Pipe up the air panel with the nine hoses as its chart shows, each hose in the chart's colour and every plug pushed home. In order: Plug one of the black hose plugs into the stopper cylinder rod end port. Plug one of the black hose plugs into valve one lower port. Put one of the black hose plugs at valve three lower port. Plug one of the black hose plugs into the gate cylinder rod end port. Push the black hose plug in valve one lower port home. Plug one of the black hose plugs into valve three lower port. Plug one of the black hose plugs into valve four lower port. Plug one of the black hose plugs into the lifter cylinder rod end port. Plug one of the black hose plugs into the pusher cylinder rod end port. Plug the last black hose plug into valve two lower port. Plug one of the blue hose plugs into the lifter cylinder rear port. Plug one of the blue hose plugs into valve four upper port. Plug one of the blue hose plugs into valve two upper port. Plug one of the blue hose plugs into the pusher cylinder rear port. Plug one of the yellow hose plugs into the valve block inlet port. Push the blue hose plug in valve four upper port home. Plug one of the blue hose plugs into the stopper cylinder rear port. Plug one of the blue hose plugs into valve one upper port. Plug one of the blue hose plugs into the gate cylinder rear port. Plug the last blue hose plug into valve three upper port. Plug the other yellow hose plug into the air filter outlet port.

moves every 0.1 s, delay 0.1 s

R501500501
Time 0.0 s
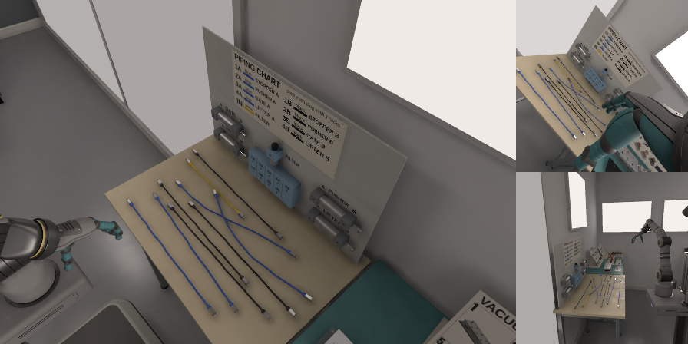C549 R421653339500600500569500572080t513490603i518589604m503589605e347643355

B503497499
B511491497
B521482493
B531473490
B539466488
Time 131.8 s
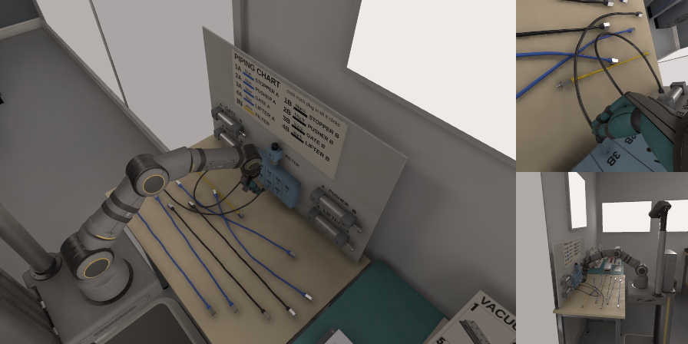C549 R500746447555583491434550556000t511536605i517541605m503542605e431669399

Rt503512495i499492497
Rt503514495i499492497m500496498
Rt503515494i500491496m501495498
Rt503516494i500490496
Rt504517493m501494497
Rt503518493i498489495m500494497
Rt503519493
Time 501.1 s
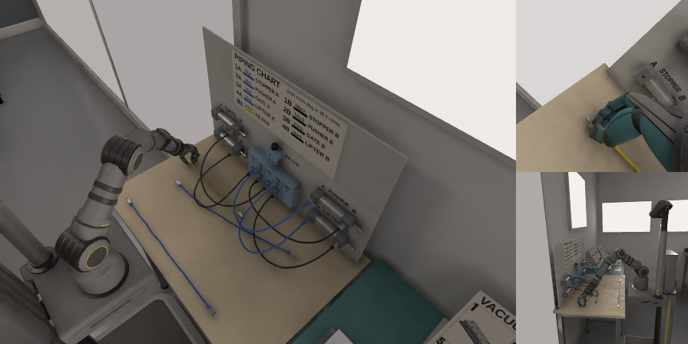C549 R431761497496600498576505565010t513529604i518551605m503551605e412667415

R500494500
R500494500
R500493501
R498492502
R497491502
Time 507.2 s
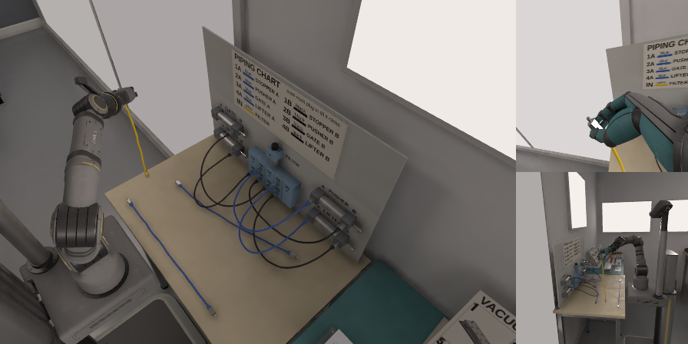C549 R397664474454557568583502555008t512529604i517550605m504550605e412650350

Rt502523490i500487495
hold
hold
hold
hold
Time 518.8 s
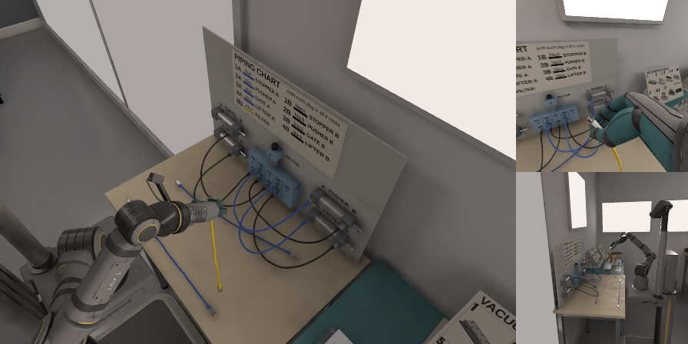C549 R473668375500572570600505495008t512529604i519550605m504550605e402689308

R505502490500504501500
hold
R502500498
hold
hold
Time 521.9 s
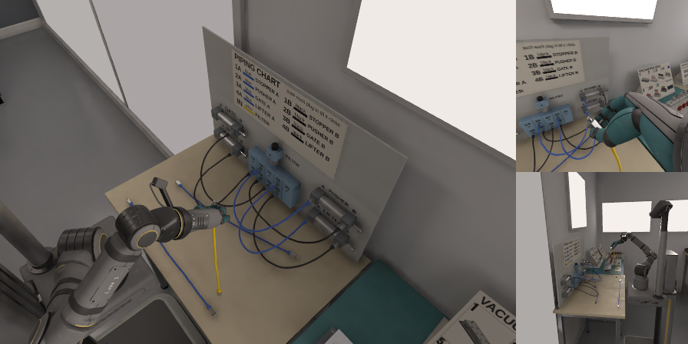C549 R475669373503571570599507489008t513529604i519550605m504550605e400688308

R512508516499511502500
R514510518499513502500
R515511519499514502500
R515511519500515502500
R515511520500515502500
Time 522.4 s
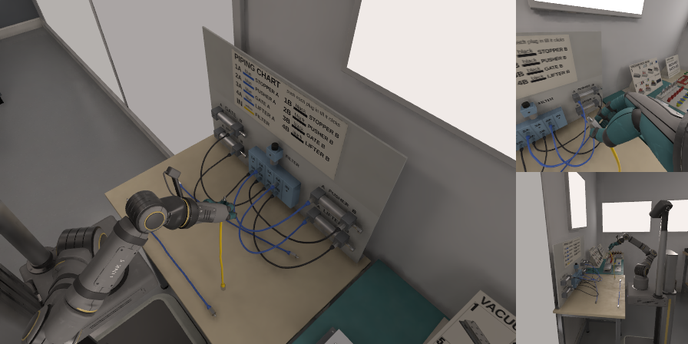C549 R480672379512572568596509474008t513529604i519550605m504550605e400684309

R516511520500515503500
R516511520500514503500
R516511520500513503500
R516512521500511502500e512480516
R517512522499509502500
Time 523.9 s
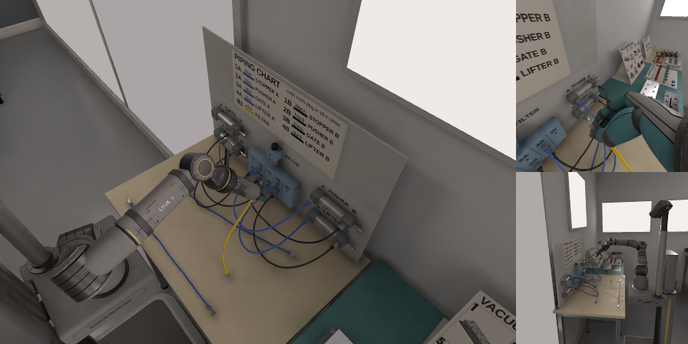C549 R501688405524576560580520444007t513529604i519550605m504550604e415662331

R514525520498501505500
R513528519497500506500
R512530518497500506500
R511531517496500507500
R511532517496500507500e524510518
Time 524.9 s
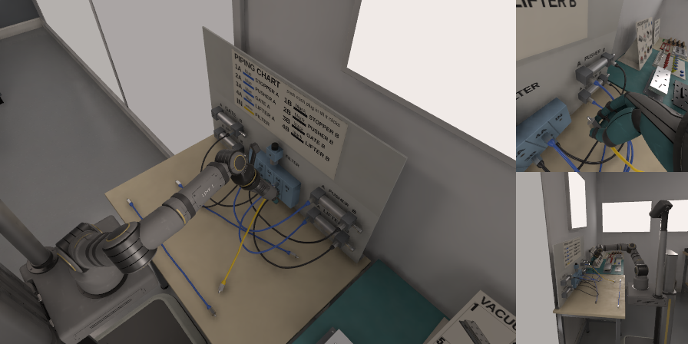C549 R510712419509584553575529440007t513529604i519550605m504550604e433667347

R507536517496505511500e523519527
R506536517496506511500
R507534517496506510500
R508530516496506509500
R509524515497504507500
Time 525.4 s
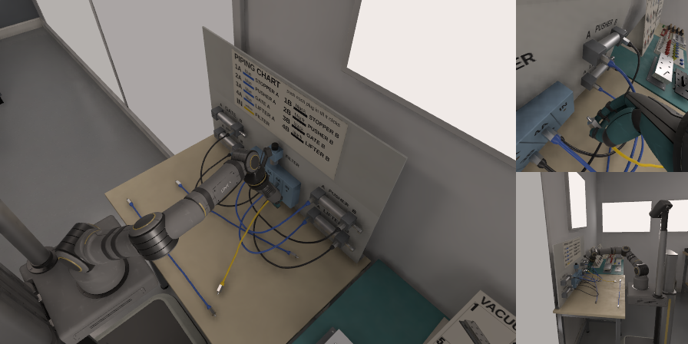C549 R513727426500588548565536433007t513529604i519550605m504550604e442674358

R509519513498503505500
R510513511
R511509510
R511506509
R509505508
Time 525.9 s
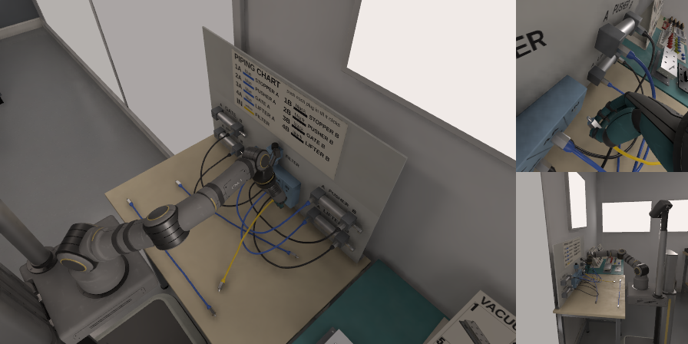C549 R517734431497589546561538430007t513529604i519550605m504550604e447681369

R507504506
R505503504
hold
R502500501
hold
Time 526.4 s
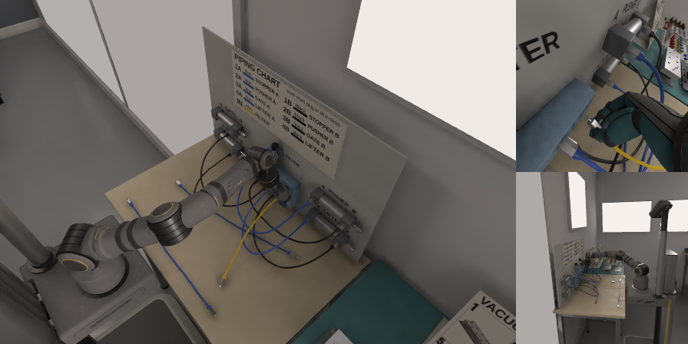C549 R519735433497589546561538430007t513529604i519550605m504550604e447683372

hold
hold
hold
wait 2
R499499499
hold
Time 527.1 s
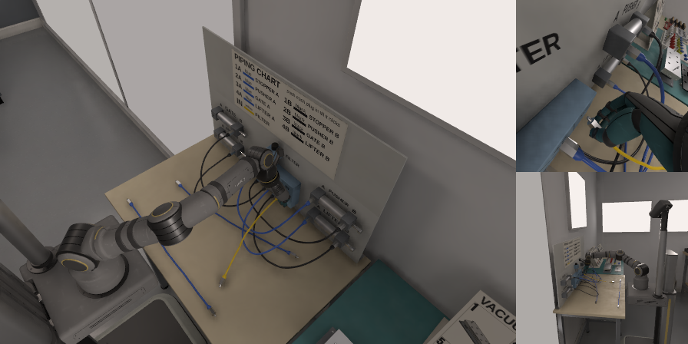C549 R519735433497589546561538430007t513529604i519550605m504550604e447683372

hold
hold
hold
R501500500t503519492i498488495m500494498
R502501501t503517494i498490496m500495498
R503501502t503515495i498491497
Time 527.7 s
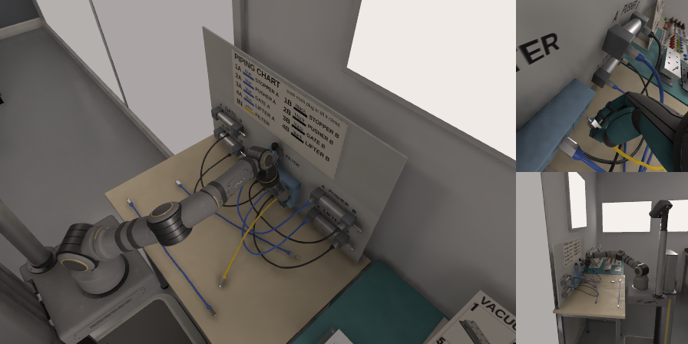C549 R519735433497589546561538430008t513529604i518550605m504550605e447682372

R503501502t503514495i499492497m500496498
R504501503t502513496m500497499
R504501503t501512496i500492497
R504501503t501511496
R503500502i500493497
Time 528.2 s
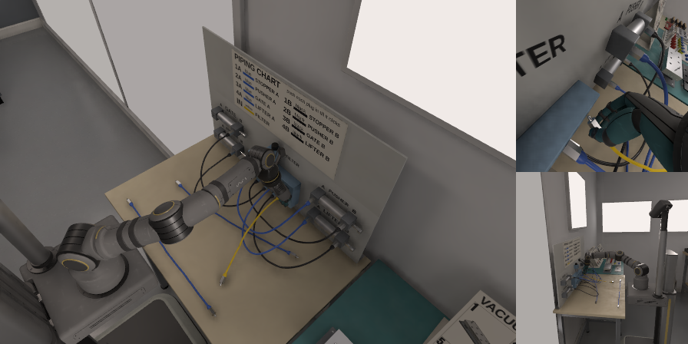C549 R520735434497589546561538430008t514529604i518550605m503550605e448684374

R502499501
R501498500t501511497i499493498
R501497499
R501496499
R501496499i500494498
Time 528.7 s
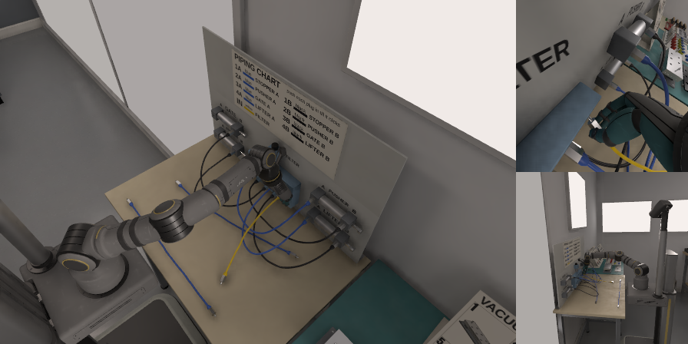C549 R521735434497589546561538430008t513529605i517550605m503550605e448684375

R501496499t501511496
R501496499
R501495499
Re500502500
R501496500
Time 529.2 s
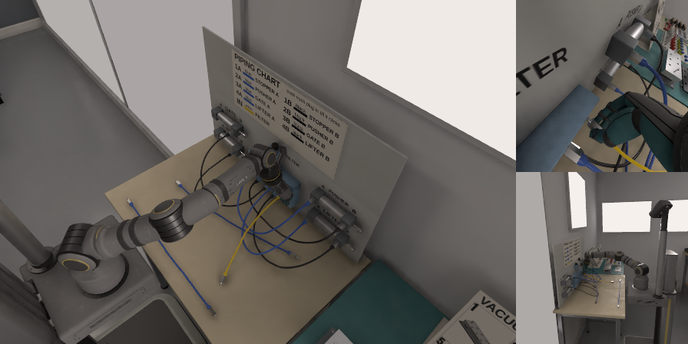C549 R521733434497589546561538430009t512529604i517550605m503550605e447684375

hold
hold
hold
hold
Rt503515495i500491497
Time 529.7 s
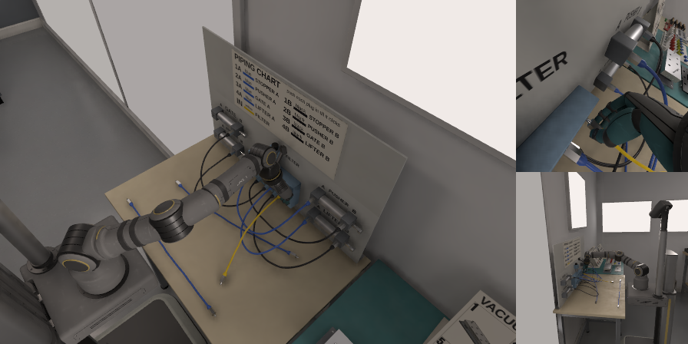C549 R521733434497589546561538430009t512529604i517550605m503550605e448684375

R500500500t503516494m501496498
R501501500i499490496
R501501501
R502501501
R502500501
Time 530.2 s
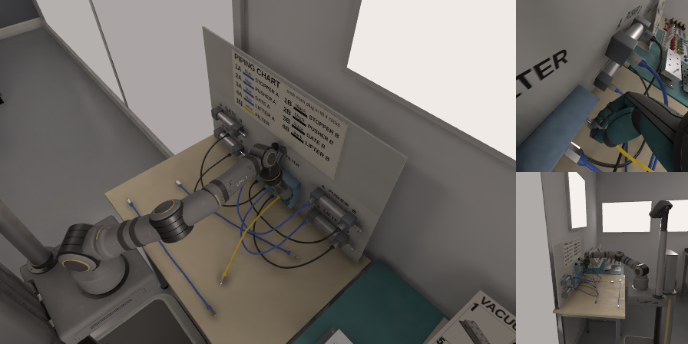C549 R521733434497589546561538430008t512529604i517550605m504550604e448684375

R502500501
hold
hold
hold
R501498501t504515495i500492497
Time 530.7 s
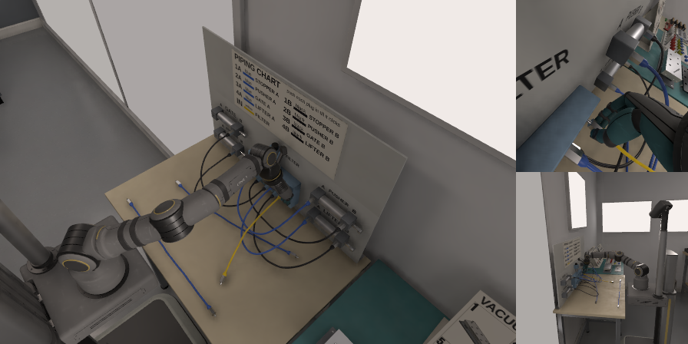C549 R521734434497589546561538430008t512529604i517550605m504550605e448685376

R501497501
R501496501t504514495
hold
R501496501
R501496501
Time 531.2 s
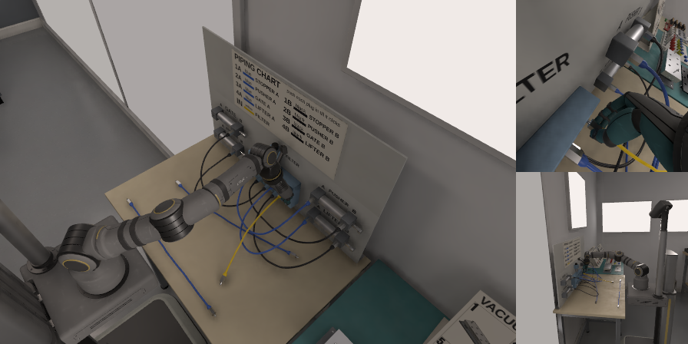C549 R521733434497589546561538430009t512529604i517550605m504550604e448685376

R501495501
hold
R501496501t503513496m500496499
hold
R501498501
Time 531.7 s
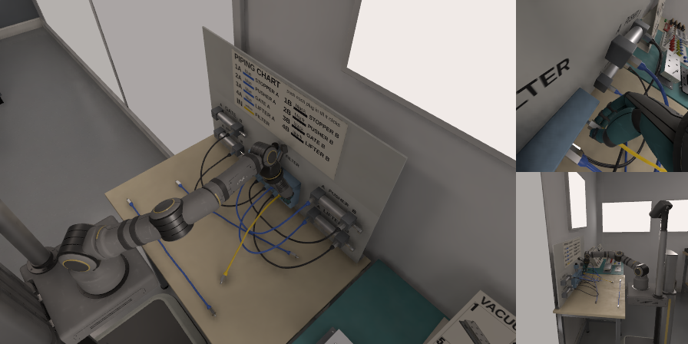C549 R521732434497589546561538430009t513529604i517551605m504551605e447684376

hold
hold
R500500501t503522491i500486495m500493497
Rt505532483i500479490m500489495
Rt505533482i500478490m500488495
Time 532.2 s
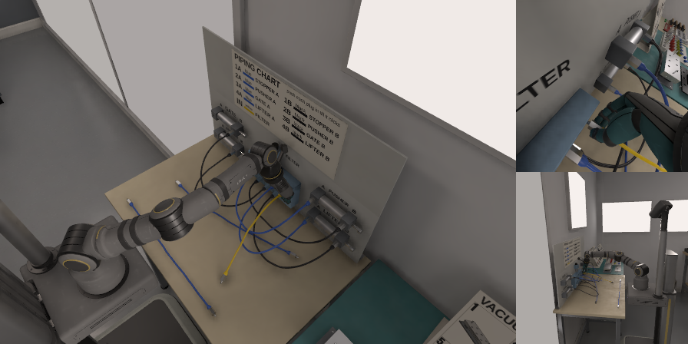C549 R521732434497589546561538430008t512530604i517550605m504550605e447684376

Ri500478489
R501500500
Rm501488494
hold
hold
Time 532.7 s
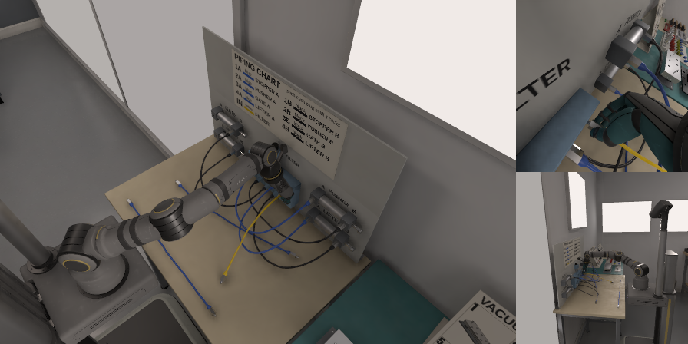C549 R522732434497589546561538430007t512530604i516550605m503550605e447684376

R501500501
R502500502
R502500503
R503500504
R503500504
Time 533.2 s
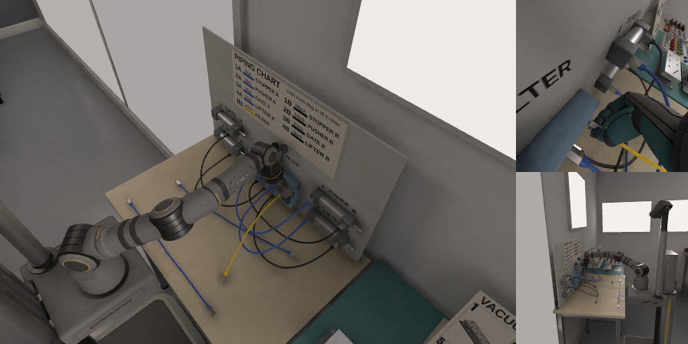C549 R522732434497589546561538430007t512530604i516550605m503550605e447685377

R503500505
hold
hold
R502500504
hold
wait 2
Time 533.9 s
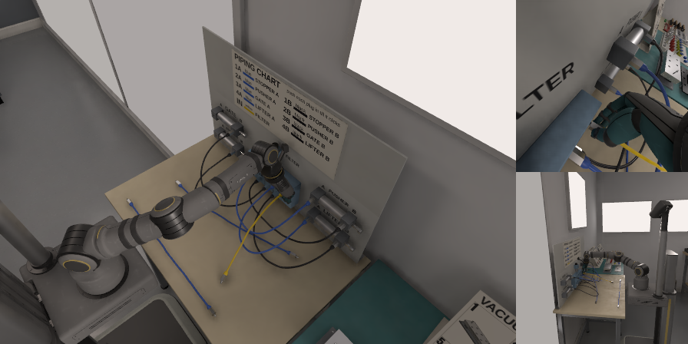C549 R522732435497589545561538430007t511531604i516550605m503551605e447685379

R503500504
R503501505
R504501506
R504501506
R504501507
R504500507
R504500506
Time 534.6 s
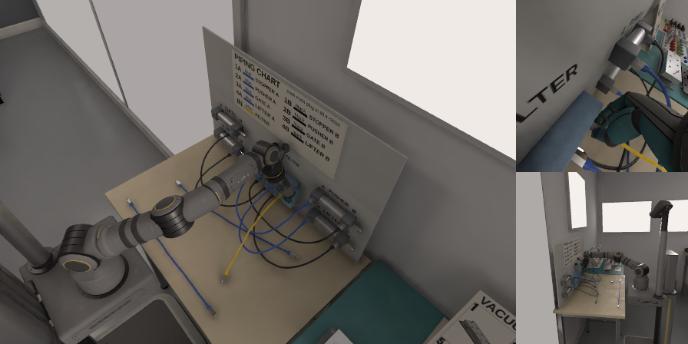C549 R523732436497589545561538430007t510531604i516550605m503551605e447686380

R503500506
R503500506t509531482
R503500506
hold
hold
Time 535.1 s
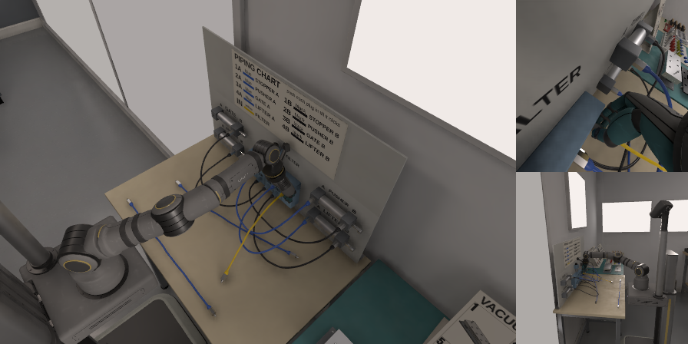C549 R523732436497589545560538430007t510531604i516550605m503551605e447687381

Rt507532482
hold
hold
R502500503t504517494i501488496m501493498
R500500501t501500500i500499500m500499500
R498500499t501499500i500501500m500501500
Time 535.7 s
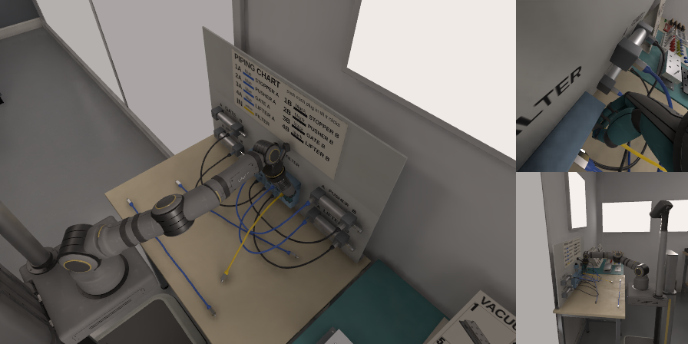C549 R523732436497589545561538430008t509530604i517551605m503551606e447687381

R496501498t501499500i499502500m500501500
R495501497t501499499i500502499m500502499
R494501496t500498500i500502500m500503500
Rt500497500i500503500m500504500
R497500498m500502500
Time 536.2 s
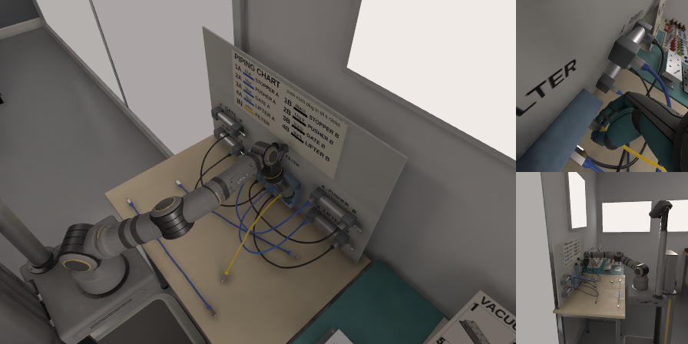C549 R522733435497589546561538430014t509527604i516554605m503555605e447685378

Rt501497500i500501500
R500500499t502497501i501499500m501499500
Rt503498501
hold
Rt502501500i501500500
Rt501501500i501500500m500499500
R500500499t500503500i501498500m500497500
Rt500505500i500495500m500495500
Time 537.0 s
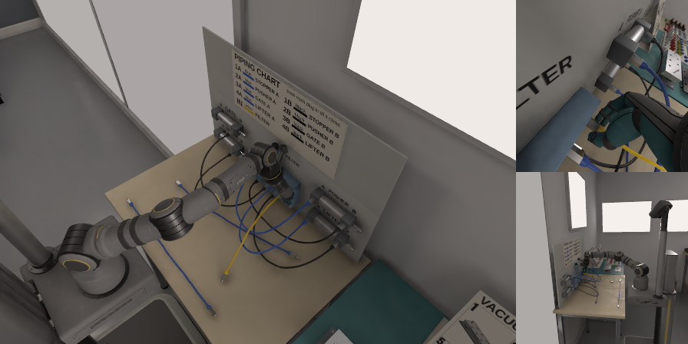C549 R522733435497589546561538430018t512524605i517555605m504555605e447684377

Rt500505500m500495500
R500500500t500505500i500495500m500494500
Rt500500499i500499500m500494500
Rt501507498i500495499m500498499
Rt502521492i499487495m500494496
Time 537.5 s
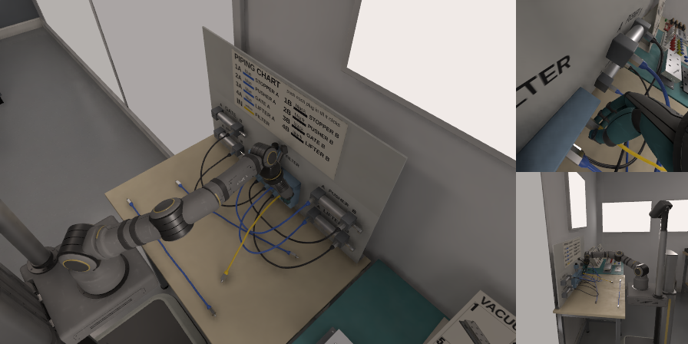C549 R522733434497589546561538430010t512527605i518551606m503549606e447684376

Rt504532484i499480490m500491494
Rt505534482i499478489m501489494
Ri499478489m501488494
Rt505533482
hold
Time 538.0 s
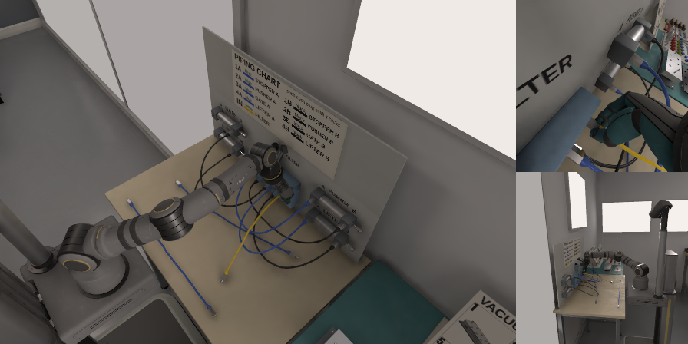C549 R522733435497589546561538430007t512530604i517550605m504549605e447684377

hold
hold
R501499501
R502499502
R503499503
R503499504
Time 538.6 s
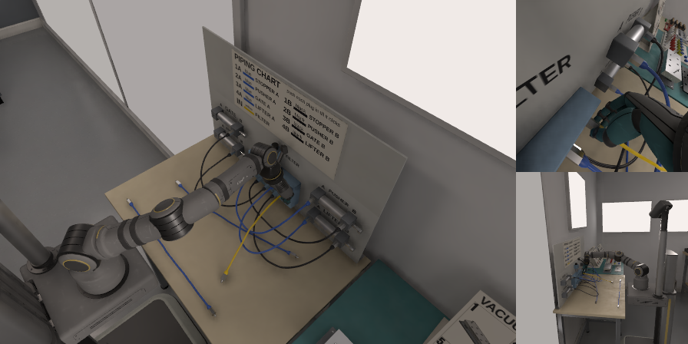C549 R522733434497589546561538430007t512530604i519549605m503549605e447685377

R503499505
R504499505
R504499506
R504499507
hold
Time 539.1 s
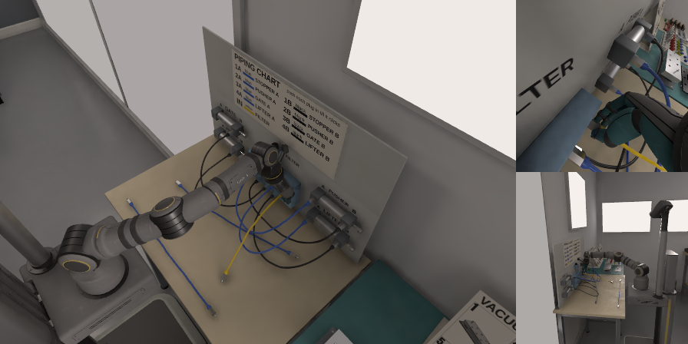C549 R522733435497589545560538430007t510530604i518550605m503549605e447685379

hold
Rt509532482i498477488m501487493
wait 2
R502500503
R501500502t510532483
R500500500
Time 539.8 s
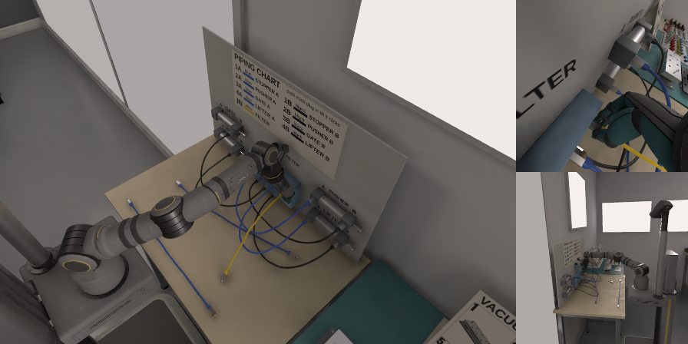C549 R522733435497589545561538430007t509530604i517550605m504550605e447686379

R500500499
R499501499
R498501498
Rt510532482
hold
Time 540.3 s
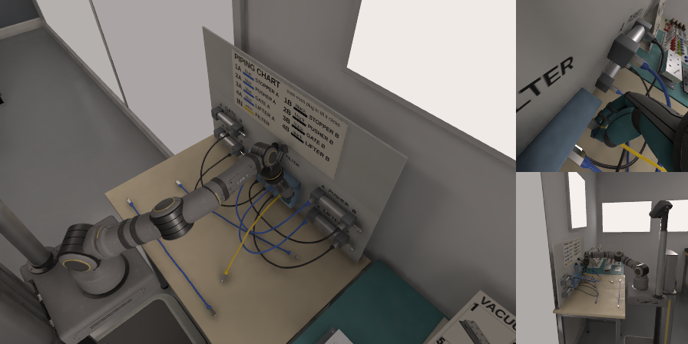C549 R522733435497589546561538430007t512530604i518550605m504549605e447684377

hold
hold
R500500499499500500500
Rt506526488i499482492m500491495
Rt502509497i500494498m500497499
R501499499t500499500i500501500m500501500
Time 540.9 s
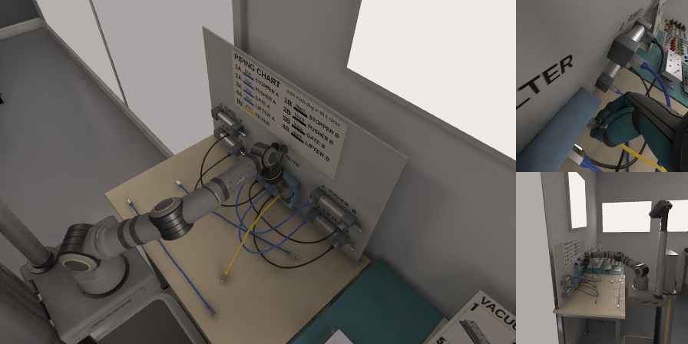C549 R522733435497589545561538430007t512530604i518550605m504549605e447684377

R499497497t500499500i500501500m500501500e501501496
R498494495t500499500i500502500m500502500
R496492492t500499500i500502500m500502500
R495492492t500495500i500505500m500505500
R496494493
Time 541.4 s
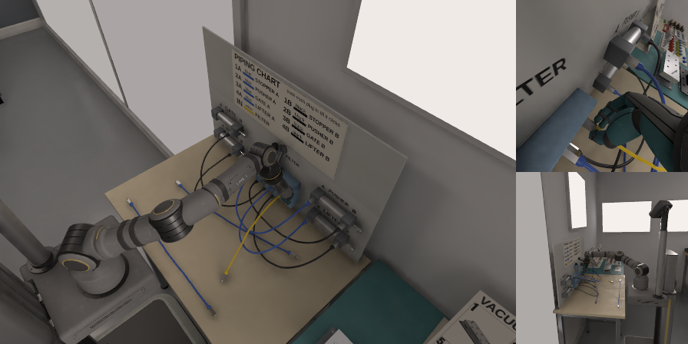C549 R521731433497589545561537430014t512526604i518553605m504553606e447683374

Rt501497500i500502500m499503500
hold
hold
hold
R500497500
R499494500
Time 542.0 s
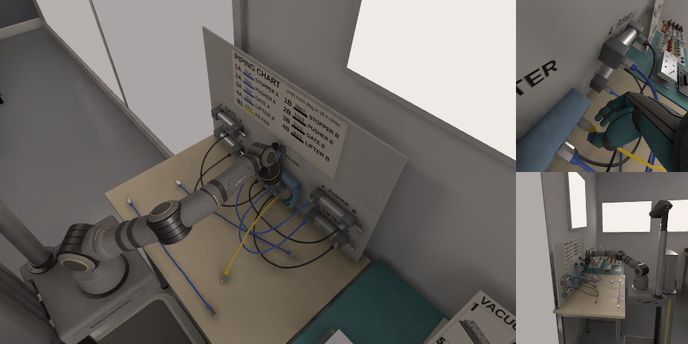C549 R520730432497589545561537430020t513523604i518555605m503556606e447682373

R497491500499500499500
R495489501498500498500
R493490505495500495500
R491493509493500492500
R489496513490500489500
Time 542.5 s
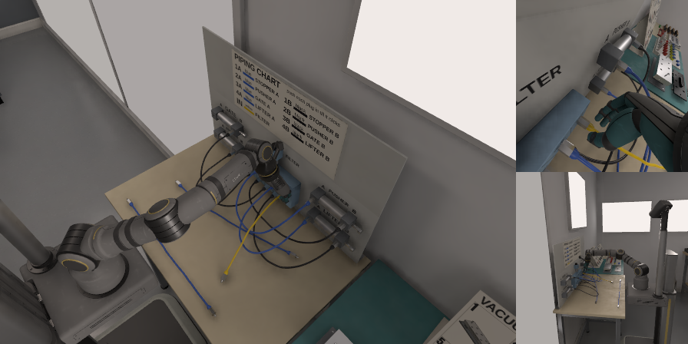C549 R518727433501591541563532429020t513523604i518555605m503556606e446679374

R489498514489500488500t500501500
R488498515488500487500
R488499516488500487500e495494516
R488499516488501487500
R488500515489501487500m500499500
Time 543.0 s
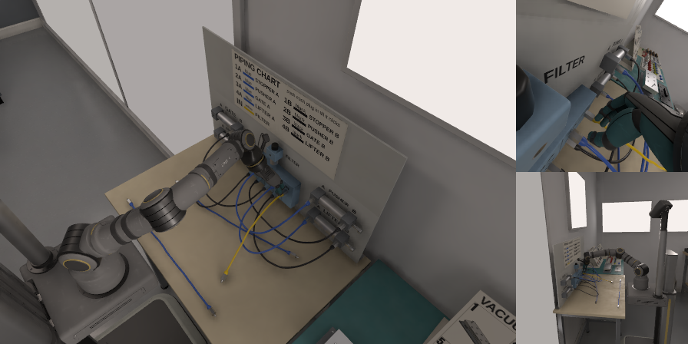C549 R515726438516595528566511426019t513524604i518555605m503556606e443676378

R490501513490500489500
R493503511492500491500
R497507508
R501510505
R503512503499500499500
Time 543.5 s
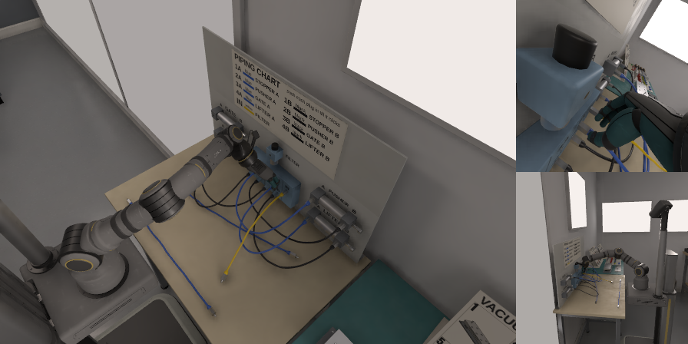C549 R512728442528594517566494425019t513524604i518555605m503555606e442676384

R504512502
R503511501
R503508501
hold
R501502500
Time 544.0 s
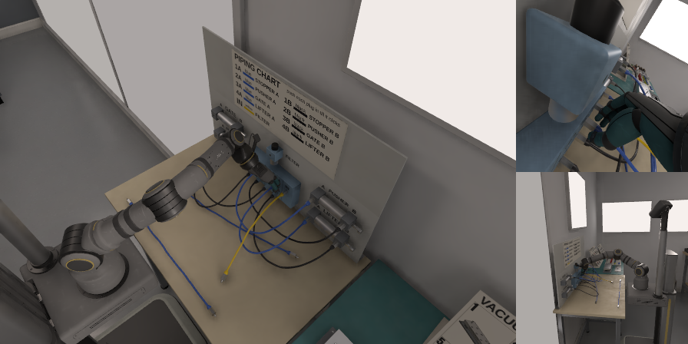C549 R513732443529594517566493425019t513524604i518555605m503555606e443678386

hold
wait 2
Ri500499500
R500501499t500502500i500497500m500496500
Rt500505500i500495500m500494500
Ri500495500m500494500
